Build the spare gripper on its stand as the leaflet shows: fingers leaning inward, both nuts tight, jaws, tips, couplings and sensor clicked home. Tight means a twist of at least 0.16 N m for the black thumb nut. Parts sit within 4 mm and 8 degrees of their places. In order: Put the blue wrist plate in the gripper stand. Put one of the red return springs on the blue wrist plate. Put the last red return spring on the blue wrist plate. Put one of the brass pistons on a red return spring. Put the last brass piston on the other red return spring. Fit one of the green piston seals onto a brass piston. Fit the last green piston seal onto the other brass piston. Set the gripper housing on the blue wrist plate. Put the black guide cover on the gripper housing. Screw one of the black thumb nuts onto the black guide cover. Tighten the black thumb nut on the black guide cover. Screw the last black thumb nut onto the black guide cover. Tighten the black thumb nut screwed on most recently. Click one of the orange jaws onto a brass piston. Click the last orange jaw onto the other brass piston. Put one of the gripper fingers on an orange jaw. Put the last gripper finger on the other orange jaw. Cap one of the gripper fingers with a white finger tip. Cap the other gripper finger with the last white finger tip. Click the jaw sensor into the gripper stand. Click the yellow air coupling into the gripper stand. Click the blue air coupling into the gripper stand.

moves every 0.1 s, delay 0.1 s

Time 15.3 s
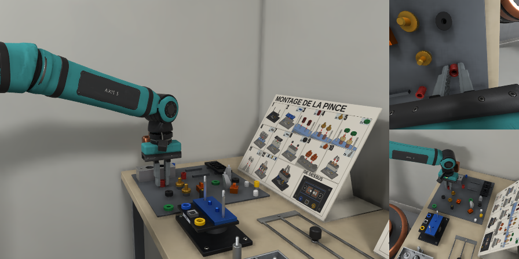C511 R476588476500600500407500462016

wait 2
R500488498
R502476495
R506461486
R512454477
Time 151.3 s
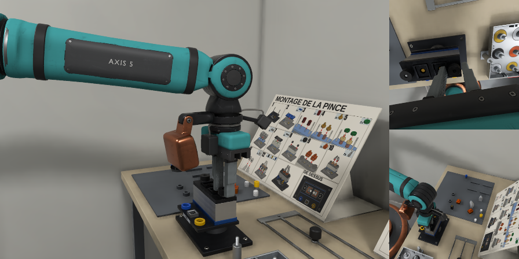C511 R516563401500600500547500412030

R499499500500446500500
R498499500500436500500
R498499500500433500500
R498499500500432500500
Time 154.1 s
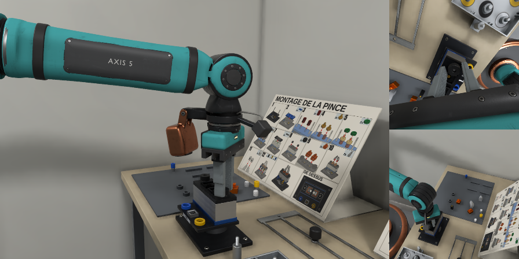C511 R516563401500600500462500407030

R499499500500474500470
R499499500
hold
hold
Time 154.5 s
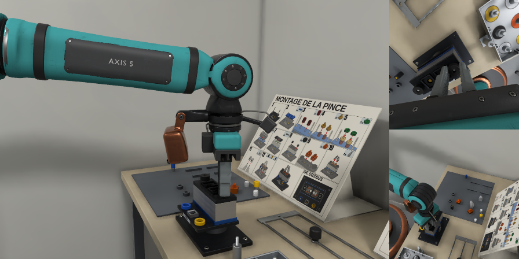C511 R516563401500600501503501400021

R499499500499503500500
R499499500499521500500
R499499500499543500500
R499499499500559500500
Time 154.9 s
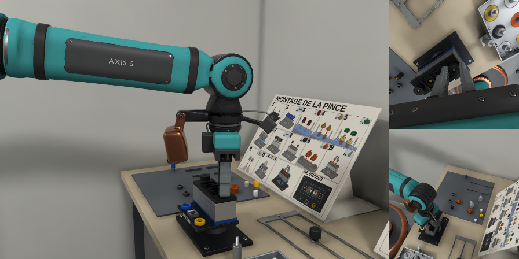C511 R516563401499600500497500400021

R499499499500565499500
R499499499500567499500
R499499499500568499500
R499499500500568500500
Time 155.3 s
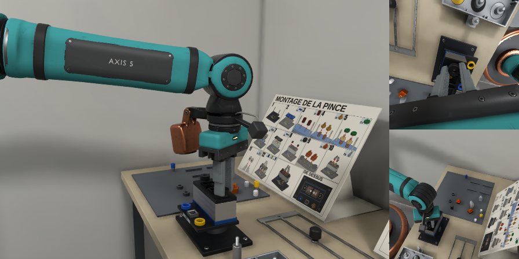C511 R516563401500600500431500428021

R499499500500568500500
R498499500500568500500
R498499500500568500500
R498499500500568500500
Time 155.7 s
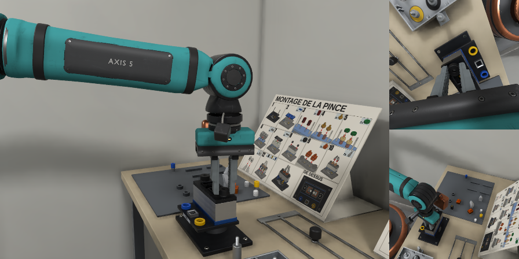C511 R516563401500600500400500501021

R499499500500568500500
R499499500500568500500
R499499500500568500500
R499499500500568500500
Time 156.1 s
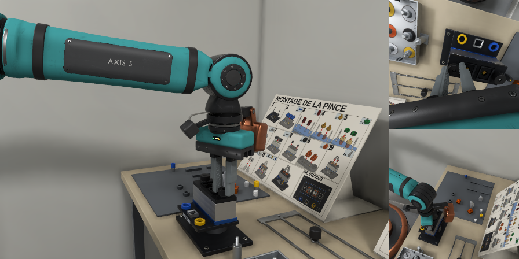C511 R515563401500600500425500566021

R499499500500568500500
R499499500500568500500
R499499500500568500500
R499499500500568500500
